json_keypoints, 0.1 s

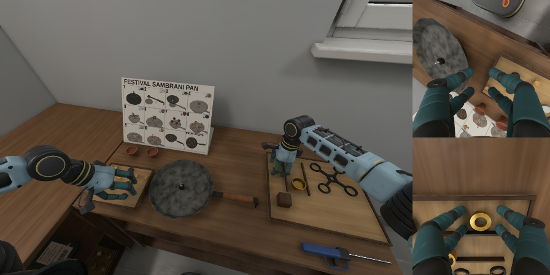R 577 -190 23, 0 0 -100, 100 -1 0, 48, tips 19 -32 131, 19 32 131, -19 32 131, -19 -32 131. L 324 314 106, 26 -38 -89, -31 84 -45, 23, tips 19 19 131, 19 -20 131, -19 -19 131, -19 20 131. Base. Head 12 45. Camera 132 18 588, 69 15 -71, 21 -98 0
{"right": {"points": [576.6, -190.1, 142.7, 542.7, -189.4, 22.7, 610.6, -189.8, 22.7], "thumb": [18.7, -32.0, 130.8], "index": [18.6, 32.1, 131.0], "middle": [-18.6, 32.2, 131.0], "ring": [-18.6, -32.4, 130.8]}, "left": {"points": [292.8, 358.8, 212.9, 317.6, 331.5, 96.7, 330.9, 295.5, 116.0], "thumb": [18.7, 19.3, 131.0], "index": [18.6, -19.7, 131.3], "middle": [-18.6, -19.5, 131.0], "ring": [-18.6, 19.6, 131.3]}, "base": [0.0, 0.0, 0.000], "head": [0.210, 0.784]}

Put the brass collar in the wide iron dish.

{"right": {"points": [575.1, -190.8, 141.2, 546.1, -191.5, 21.2, 604.5, -191.3, 21.3], "thumb": [18.7, -27.8, 130.8], "index": [18.6, 27.7, 131.0], "middle": [-18.6, 27.8, 131.0], "ring": [-18.6, -28.0, 130.8]}, "left": {"points": [292.9, 358.8, 212.8, 317.7, 331.6, 96.6, 331.1, 295.3, 116.0], "thumb": [18.7, 18.9, 130.8], "index": [18.6, -19.6, 131.4], "middle": [-18.6, -20.3, 130.8], "ring": [-18.6, 19.9, 131.4]}}
